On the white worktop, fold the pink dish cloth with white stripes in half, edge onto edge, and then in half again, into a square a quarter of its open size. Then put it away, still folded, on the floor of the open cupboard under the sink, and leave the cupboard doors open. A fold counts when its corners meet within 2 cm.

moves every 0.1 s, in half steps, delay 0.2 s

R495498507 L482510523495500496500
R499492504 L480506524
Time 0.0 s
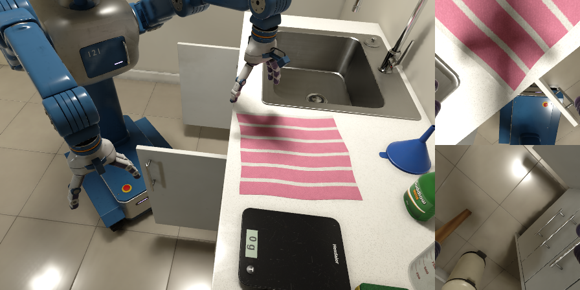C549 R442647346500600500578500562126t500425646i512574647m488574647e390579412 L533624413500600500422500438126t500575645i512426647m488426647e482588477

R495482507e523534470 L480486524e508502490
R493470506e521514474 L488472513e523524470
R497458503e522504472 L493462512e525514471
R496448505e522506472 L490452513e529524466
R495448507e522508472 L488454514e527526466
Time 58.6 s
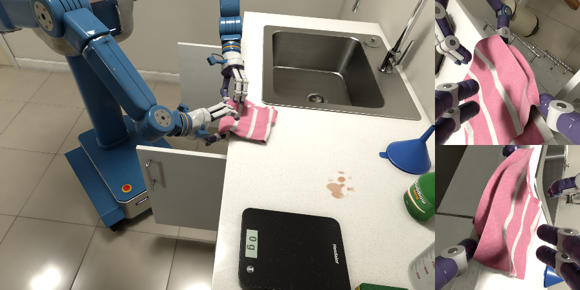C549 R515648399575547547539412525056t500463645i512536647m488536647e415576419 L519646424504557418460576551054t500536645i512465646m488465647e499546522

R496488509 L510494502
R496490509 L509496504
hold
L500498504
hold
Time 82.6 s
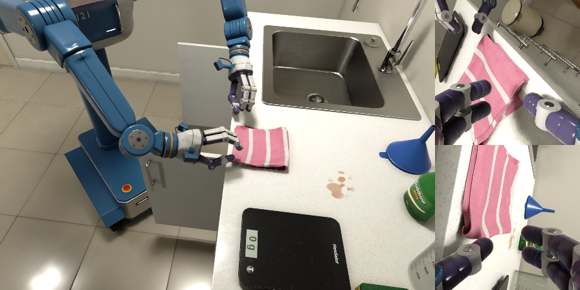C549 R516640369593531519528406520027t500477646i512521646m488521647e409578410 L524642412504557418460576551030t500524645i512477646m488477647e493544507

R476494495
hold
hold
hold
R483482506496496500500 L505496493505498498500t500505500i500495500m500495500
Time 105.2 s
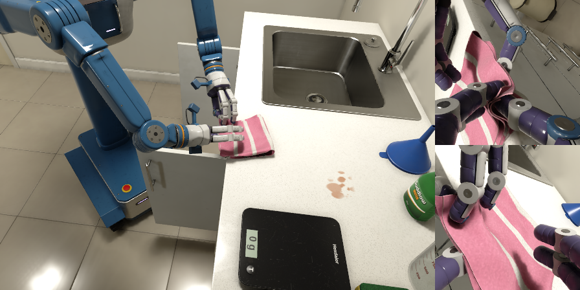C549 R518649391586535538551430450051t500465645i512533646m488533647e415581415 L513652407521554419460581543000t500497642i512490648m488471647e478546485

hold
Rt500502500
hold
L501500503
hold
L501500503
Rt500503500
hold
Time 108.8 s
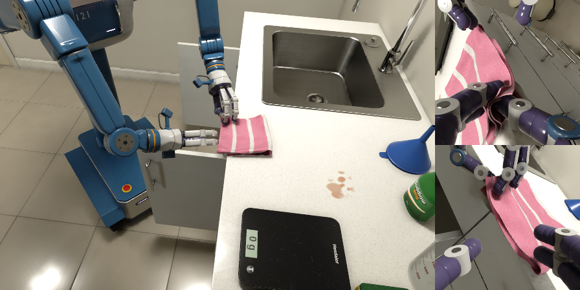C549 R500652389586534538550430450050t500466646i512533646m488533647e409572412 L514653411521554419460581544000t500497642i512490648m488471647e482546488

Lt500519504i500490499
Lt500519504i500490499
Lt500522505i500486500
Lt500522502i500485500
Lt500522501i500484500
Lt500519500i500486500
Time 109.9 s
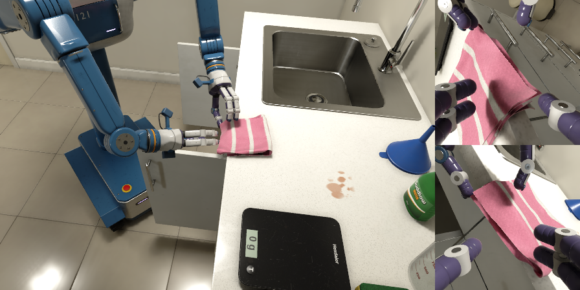C549 R500652389586534538550430450050t500466646i512533646m488533647e409572412 L514653411521554419460581544061t500540646i512461647m488461647e482546488

hold
hold
L497498503
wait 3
L500506506498502499500t500504500i500496500m500496500
L503512508499506497500
L509514506499508497500
L514512502499510497500
L517508494499512497500
L518504488499512497500
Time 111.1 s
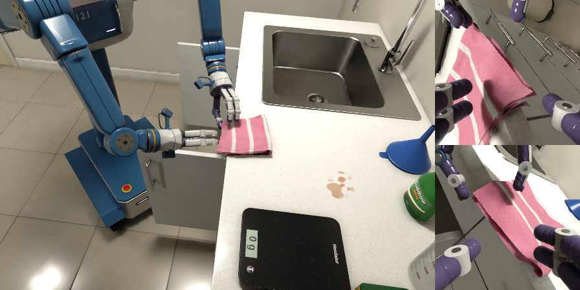C549 R500652389586534538550430450050t500466646i512533646m488533647e409572412 L515655411519553418463582544068t500543646i512458647m488458647e485548489

L511500483499510497500
L504498480
L497496480
L494494483500502500500
hold
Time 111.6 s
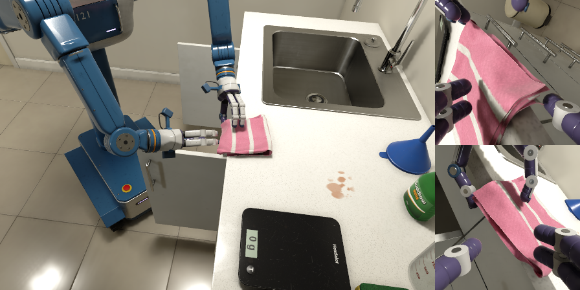C549 R501652389586534538550430450050t500466646i512533646m488533647e409572412 L519657407513552416469583547069t500544646i512457647m488457647e490552490

hold
hold
hold
hold
L492496503
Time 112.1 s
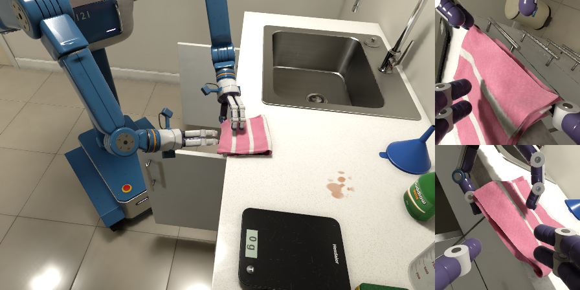C549 R500652389586534538550430450050t500466646i512533646m488533647e409572412 L518656405512553416469583547069t500544646i512457647m488457647e488552488

L485492505
L481488505
L481482505
L483478504
L485476505
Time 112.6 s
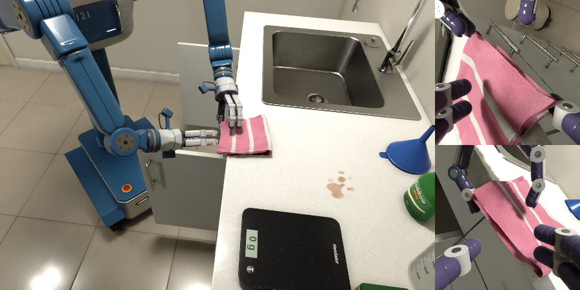C549 R500652389586534538550430450050t500466646i512533646m488533647e409572412 L516655405512553416469583547069t500544646i512457647m488457647e487551488

L490472504
L492470503
L497470503
L501470503
L506474502
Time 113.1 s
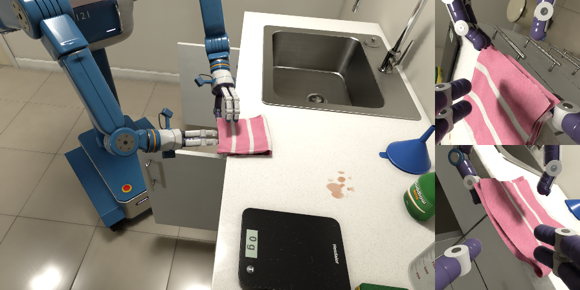C549 R500652389586534538550430450050t500466646i512533646m488533647e409572412 L514648405512553416469583547069t500544646i512457647m488457647e482546489

L506480502
L504488501
L499494502
hold
hold
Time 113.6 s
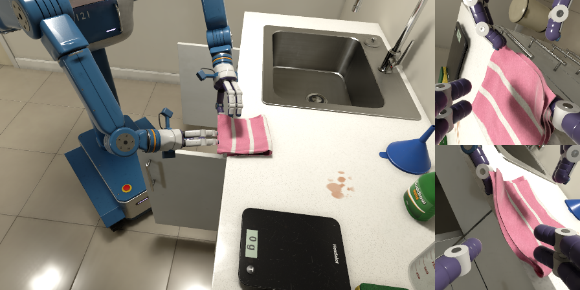C549 R500652389586534538550430450050t500466646i512533646m488533647e409572412 L515643405512553416469583547069t500544646i512457647m488457647e482542493

hold
L496502505t500495500i500505500m500505500
L493508506
L491512507m500505500
L489510506t500495500i500505500m500505500
L491510507t500495500i500505500m500505500
L491508507t500495500i500505500m500505500
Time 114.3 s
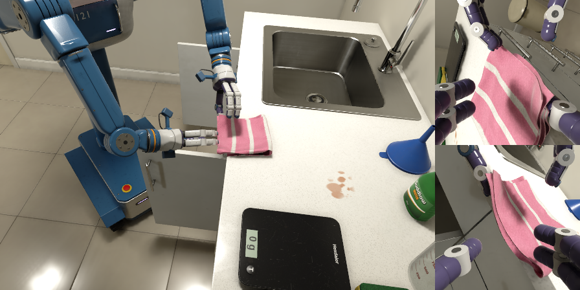C549 R500652389586534538550430450050t500466646i512533646m488533647e409572412 L514645405512553416469583547061t500539646i512461647m488461647e482543492

L493506508t500495500i500506500m500505500
L494504509t500494500i500506500m500505500
L495504507t500494500i500506500m500505500
L495504507t500494500i500506500m500505500
L495504507t500494500i500506500m500505500
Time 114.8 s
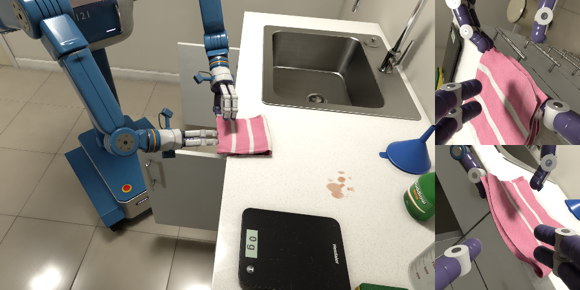C549 R500652389586534538550430450050t500466646i512533646m488533647e409572412 L513647406512553416469583547047t500533646i512469647m488468647e482544491

L495504507t500494500i500506500m500505500
L495504507t500494500i500506500m500505500
L495504507t500494500i500506500m500505500
L495504507t500494500i500507500m500505500
L495504507t500494500i500507500m500505500
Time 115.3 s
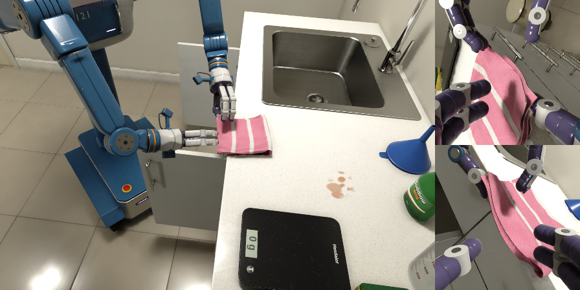C549 R500652389586534538550430450050t500466646i512533646m488533647e409572412 L512649407512553416469583547031t500524646i512477647m488475647e482545490

L496504505t500494500i500507500m500505500
L496504505t500494500i500507500m500505500
L495504507t500494499i500507499m500505500
L495504507t500494499i500507499m500505500
L495504507t500494500i500506500m500505500
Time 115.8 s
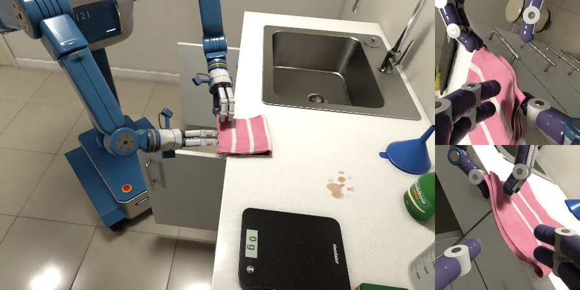C549 R500652389586534538550430450050t500466646i512533646m488533647e409572412 L512650408512552416469583547014t500515646i512486647m488482647e483545490

L495504507i500505500m500505500
L495504507t500496500i500505500m500505500
L495502507t500494500i500506500m500506500
L498502506i500507499m500506499
Lt500498499m500507499
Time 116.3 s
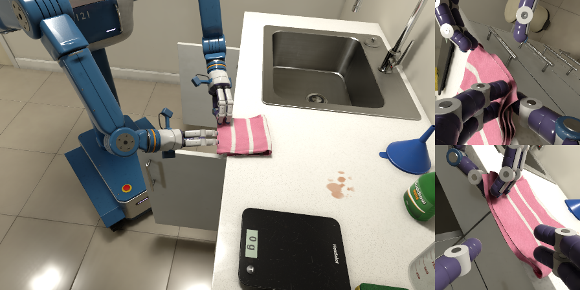C549 R500652389586534538550430450050t500466646i512533646m488533647e409572412 L511652409512553416469583547001t500508646i512493647m488488647e484546490

Li500505498m500507499
Lm500507499
Lm500508499
Lt500495498i500505498m500503498
L497498503t500483492i500514494m500512494
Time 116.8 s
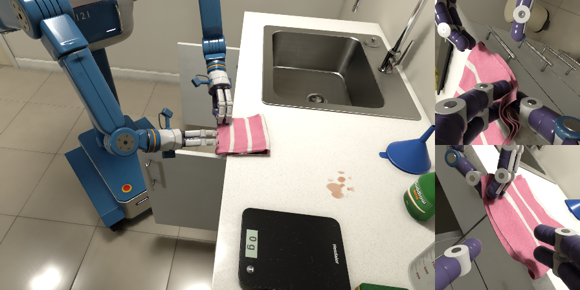C549 R500652389586534538550430450050t500466646i512533646m488533647e409572412 L511652409512553416469583547000t500510647i512495648m488492648e484547490

Lt500472484i500523488m500521488
Lt500465476i500529482m500527484
hold
Lt500466477
hold
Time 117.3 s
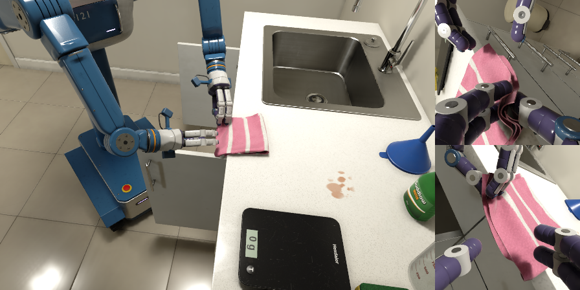C549 R500652389586534538550430450050t500466646i512533646m488533647e409572412 L511652409512553416469582547000t500508646i512497648m488494647e484546490

hold
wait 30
R484490498 L502488501501500503500
R470482490499498502500 L506476496505498504500
R451474482497494503500 L509464493508498507500
R439468480496492505500 L508460490510498508500
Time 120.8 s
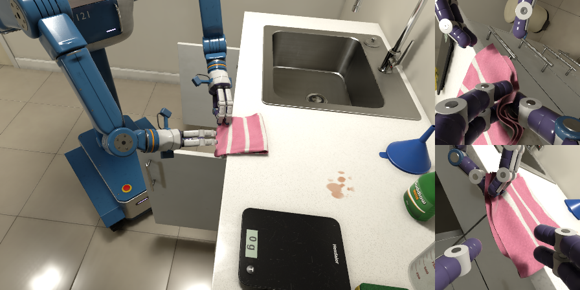C549 R499651388586534538551430450050t500466646i512533646m488533647e408572411 L512651409511553416468582548000t500508646i512497647m488494647e484546490

R429464482492486510500 L511458489510498508500
R429460489488480514500 L510460491510498508500
R429460495486474518500 L511464494509498510500
R430464502485472520500 L508470497509498510500
R436468504485472520500 L504474495508500507500
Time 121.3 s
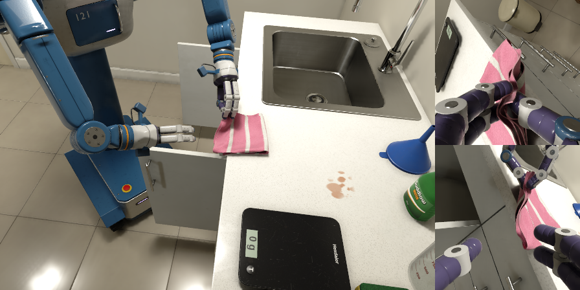C549 R482643384578544545561431461050t500466646i512533646m488533647e398562407 L515641405509561421461575554000t500508646i512497647m488494647e479540494

R443470507486476518500 L504476495508500507500
R454474507487480516500 L503478497508498507500
R468482509491486511500 L503480499506498507500
R482488508 L501480496506498507500
R491494505499496502500 L503480497506498507500
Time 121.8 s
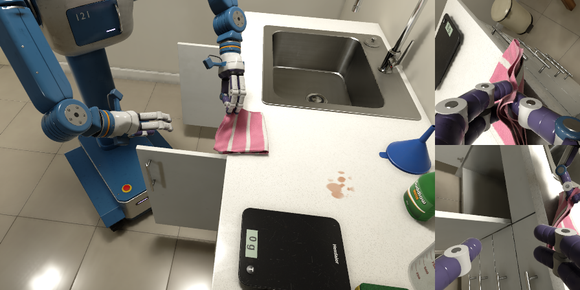C549 R468637384560561553577439483050t500466646i512533646m488533647e390552408 L517635404505567426455568559000t500508646i512497647m488494647e477537496

L501480496508498507500
L504478495508498507500
L504476495508498507500
R499498504 L503476497508498507500
L503476497508498507500
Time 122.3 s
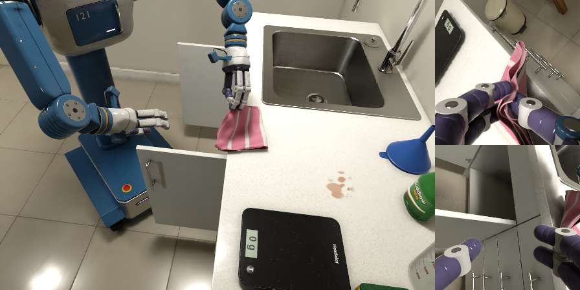C549 R466636385557562554579440486050t500466646i512533646m488533647e389551409 L519630402501572431450561562000t500508646i512497647m488495647e476536496

L503478497508500507500
L503482497506500507500
L503486499505498504500
hold
hold
